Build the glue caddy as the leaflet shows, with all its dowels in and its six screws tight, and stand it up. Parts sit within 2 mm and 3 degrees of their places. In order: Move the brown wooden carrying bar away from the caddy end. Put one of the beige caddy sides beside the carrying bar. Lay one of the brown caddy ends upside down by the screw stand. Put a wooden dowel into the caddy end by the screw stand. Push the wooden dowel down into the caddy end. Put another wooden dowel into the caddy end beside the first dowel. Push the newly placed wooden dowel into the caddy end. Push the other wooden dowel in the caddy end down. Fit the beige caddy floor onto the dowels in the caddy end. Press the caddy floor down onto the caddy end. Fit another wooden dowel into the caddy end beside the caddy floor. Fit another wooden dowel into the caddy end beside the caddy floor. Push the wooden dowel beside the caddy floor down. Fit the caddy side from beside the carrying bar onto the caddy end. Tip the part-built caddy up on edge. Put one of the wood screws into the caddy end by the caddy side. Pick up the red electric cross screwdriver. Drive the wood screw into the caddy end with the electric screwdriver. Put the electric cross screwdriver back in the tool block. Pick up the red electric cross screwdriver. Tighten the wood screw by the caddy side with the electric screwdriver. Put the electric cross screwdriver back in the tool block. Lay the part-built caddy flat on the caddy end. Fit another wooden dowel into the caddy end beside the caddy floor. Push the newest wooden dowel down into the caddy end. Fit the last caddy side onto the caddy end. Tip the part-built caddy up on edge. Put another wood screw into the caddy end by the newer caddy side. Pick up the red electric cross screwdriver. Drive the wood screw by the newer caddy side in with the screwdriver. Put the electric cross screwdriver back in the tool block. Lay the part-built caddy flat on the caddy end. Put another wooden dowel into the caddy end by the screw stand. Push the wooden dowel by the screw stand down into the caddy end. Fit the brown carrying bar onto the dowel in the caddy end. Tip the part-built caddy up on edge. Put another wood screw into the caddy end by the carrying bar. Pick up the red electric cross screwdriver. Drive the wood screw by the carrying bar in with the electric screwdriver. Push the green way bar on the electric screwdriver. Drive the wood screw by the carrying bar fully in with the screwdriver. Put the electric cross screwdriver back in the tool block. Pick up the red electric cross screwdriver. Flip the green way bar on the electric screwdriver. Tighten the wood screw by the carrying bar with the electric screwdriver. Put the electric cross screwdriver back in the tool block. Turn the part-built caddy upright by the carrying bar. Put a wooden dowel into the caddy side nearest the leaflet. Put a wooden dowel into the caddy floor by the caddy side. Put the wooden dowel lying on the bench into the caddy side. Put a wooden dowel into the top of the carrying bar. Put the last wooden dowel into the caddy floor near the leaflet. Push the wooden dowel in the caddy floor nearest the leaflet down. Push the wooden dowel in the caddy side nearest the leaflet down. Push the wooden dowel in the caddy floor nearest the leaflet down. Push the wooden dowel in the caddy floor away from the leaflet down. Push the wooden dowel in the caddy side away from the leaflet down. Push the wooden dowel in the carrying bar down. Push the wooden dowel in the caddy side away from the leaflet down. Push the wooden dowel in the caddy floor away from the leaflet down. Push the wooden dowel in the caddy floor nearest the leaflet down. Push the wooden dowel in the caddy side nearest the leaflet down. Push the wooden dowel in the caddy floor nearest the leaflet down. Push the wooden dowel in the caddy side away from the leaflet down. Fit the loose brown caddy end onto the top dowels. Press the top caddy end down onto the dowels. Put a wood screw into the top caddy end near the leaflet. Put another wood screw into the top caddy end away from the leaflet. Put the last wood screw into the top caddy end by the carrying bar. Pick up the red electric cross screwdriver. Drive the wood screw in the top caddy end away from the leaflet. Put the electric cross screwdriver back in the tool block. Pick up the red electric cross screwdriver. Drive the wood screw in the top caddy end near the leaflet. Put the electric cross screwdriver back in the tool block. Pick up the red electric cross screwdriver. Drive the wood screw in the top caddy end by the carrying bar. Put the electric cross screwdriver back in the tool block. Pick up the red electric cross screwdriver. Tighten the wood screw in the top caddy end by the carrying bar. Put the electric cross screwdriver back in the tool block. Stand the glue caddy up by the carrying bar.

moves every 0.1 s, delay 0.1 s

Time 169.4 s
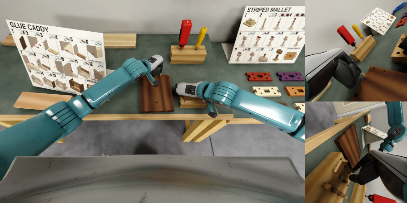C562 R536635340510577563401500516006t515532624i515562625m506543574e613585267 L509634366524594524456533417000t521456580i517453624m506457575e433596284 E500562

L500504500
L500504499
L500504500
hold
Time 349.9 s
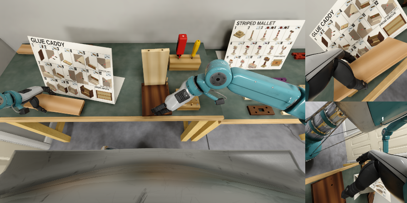C563 R513620307477591534417500444096t515488623i521606624m504606625e606574274 L372645324501600500488500401073t515497625i521409626m504408625e375579232 E500562

L539493498500503499500
L540494497500502498500
L541495496499502498500e509511495
L541495495499503498500
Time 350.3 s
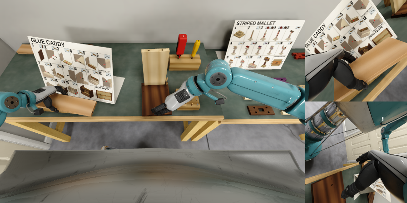C563 R513620307477591535417500444096t515488623i521606624m504606625e606574274 L392642322503600499484500401073t515497625i521409626m504408625e378582229 E500562

L541495494500503498500
L540495495500503498500
L539494497500503498500
L539493496499503498500
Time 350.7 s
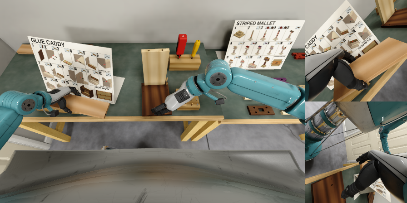C563 R513620307477591535417500444096t515488623i521606624m504606625e606574274 L409640320505600499479500402073t514497625i521409626m504408625e382587228 E500562

L540493496499503498500
L540494497
L540494499500503498500
L540493500500503498500
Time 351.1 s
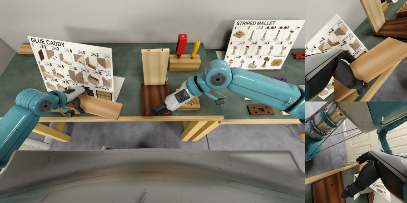C563 R513620307477591535417500444096t515488623i521606624m504606625e606574274 L426638319507600498476500403073t514497625i521409626m504408625e388593230 E500562

L541493499500503498500
L541494498500503499500
L540496500499504498500
L539498503499508498500
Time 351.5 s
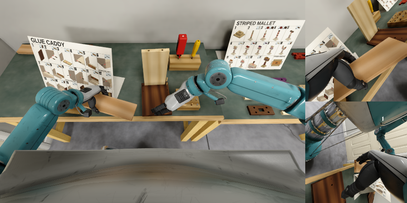C563 R513620307477591535417500444096t515488623i521606624m504606625e606574274 L444636318508600497471500404073t514497625i521409626m504408625e396599235 E500562

L538501506498513497500
L536505509498515497500
L535506511498516497500
L534506512498517496500
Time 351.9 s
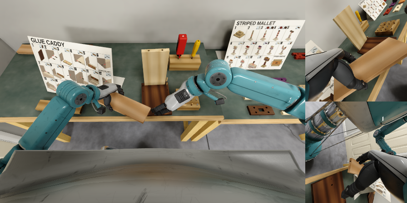C563 R513620307477591535417500444096t515488623i521606624m504606625e606574274 L460638321510599492452498412073t514497625i521409626m504408625e402601246 E500562

L535505513498517496500t505449488
L537505513498516497500
L538505513499516497500
L538505512499516496500e527500528
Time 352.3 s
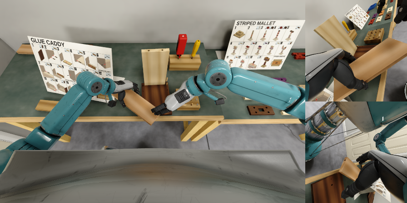C563 R513620307477591535417500444096t515488623i521606624m504606625e606574274 L474640326511598487434498425073t515497625i521409626m504408625e408601256 E500562

L535505511498515496500
L530504509498513497500
L522503507499510498500
L515502505500507499500
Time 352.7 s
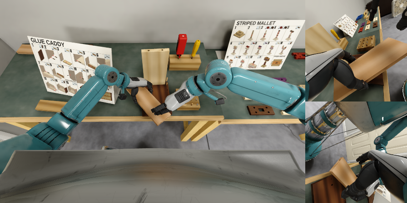C563 R513620307477591535417500444096t515488623i521606624m504606625e605574274 L489642330512598482418499442073t515497625i521409626m504408625e420600268 E500562

L509501503500504499500
L504500501
hold
hold
hold
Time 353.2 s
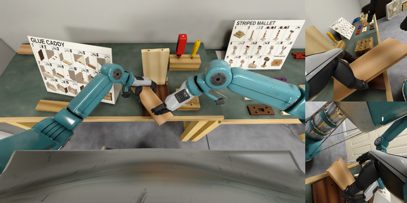C563 R513620307477591535417500444096t515488623i521606624m504606625e606574274 L491643331512597481416500445073t515497625i521409626m504408625e423599270 E500562

hold
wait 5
R496503503
R492507506
R488511508499500499500
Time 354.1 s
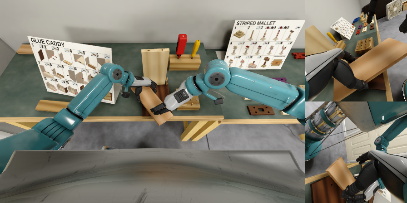C563 R511622308477591534417500444096t515488623i521606624m504606625e604575275 L491643331512597481416500445073t515497625i521409626m504408625e422599270 E500562

R485514510498500498500
R483515511
R482515512499500499500
R484517511498500499500 Lt503449488
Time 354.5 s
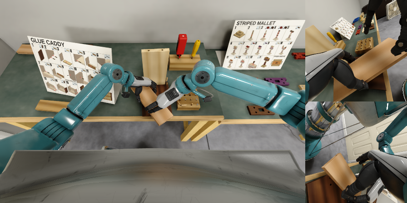C563 R505628313479592532417500444096t515488623i521606624m504606625e595579279 L491643331512597481416500445073t515497625i521409626m504408625e422599270 E500562

R487519510
R491518507
R494514505
R496510503
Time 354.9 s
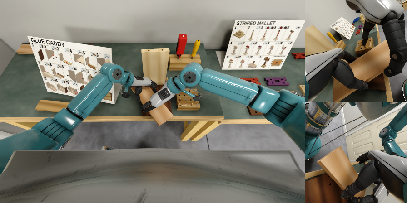C563 R500635316479593531417500444096t515488623i521606624m504606625e589582281 L491643331512597481416500445073t515497625i521409626m504408625e422599270 E500562

R499507502
R500503501
hold
hold
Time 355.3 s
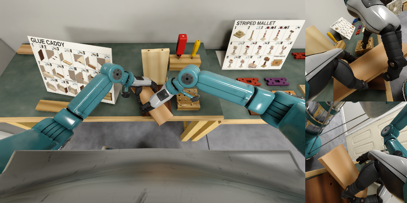C563 R500637317479593531417500444096t515488623i521606624m504606625e588583281 L491643331512597481416500445073t515497625i521409626m504408625e422599270 E500562

hold
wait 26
R499506502t500501501i500499501m500499500
R498511504t500502501i500498501m500498500
R497513504
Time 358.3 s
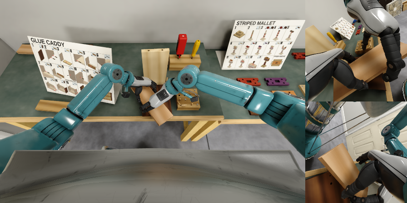C563 R499640318479593531417500444096t515489623i521605624m504605625e587583281 L491643331512597481416500445073t515497625i521409626m504408625e422599270 E500562

R498512503
R499508502m500499500
hold
hold
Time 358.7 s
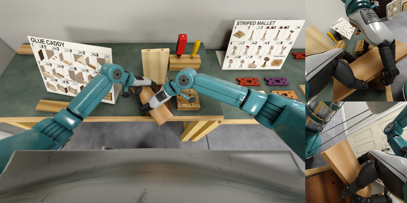C563 R499643319479593531417500444096t515490624i521604625m504604625e585584281 L491643331512597481416500445073t515497625i521409626m504408625e422599270 E500562

hold
Rt500508501i500494501m500494501
hold
Ri500495500m500495500
Rt500504500i500497500m500496500
Rt500504500i500497500m500496500
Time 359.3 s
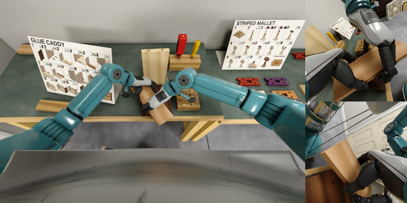C563 R499643319479593531417500444084t515498625i521597626m504598626e585584281 L491643331512597481416500445073t515497625i521409626m504408625e422599270 E500562

Ri500496500m500495500
Rt500499500m500496500
Ri500497500m500496500
Ri500502500m500500499
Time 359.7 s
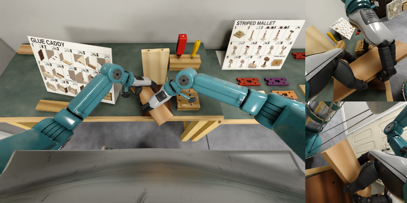C563 R499643319479593531417500444079t515499625i521593626m504592626e585584281 L491643331512597481416500445073t515496625i521409626m504408625e422599270 E500562

Rt501519501i500490501m500495500
Rt502540497i499476500m500488499
Rt503553489i499466496m500481498
hold
Ri499466496
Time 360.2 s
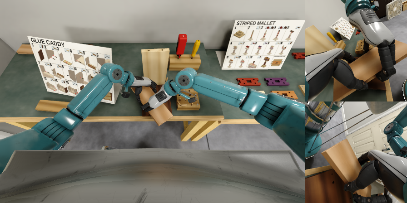C563 R499643319479593531417500444073t515503625i521591626m504592625e585584281 L491643331512597481416500445073t515497625i521409626m504408625e422599270 E500562

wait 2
L500500500t501473498i500517500m500510500
Lt501500500i500501500m500501500
Lt500501500i500499500m500499500
L500500500t500501500i500498500m500498500
Lt500501500i500498500m500498500
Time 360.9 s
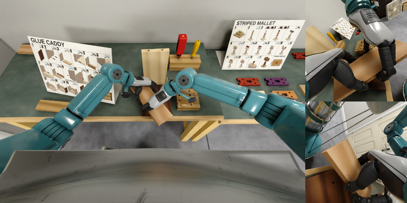C563 R499643319479593531417500444073t515504625i520591626m504592625e585584281 L491643331513597481416500445078t515500624i521407626m504407625e422599270 E500562

L500500500500500501500t500501500i500498500m500497500
Lt500509500i500492500m500492500
Lt501512499i500489499m500488500
Lt501509499m500492500
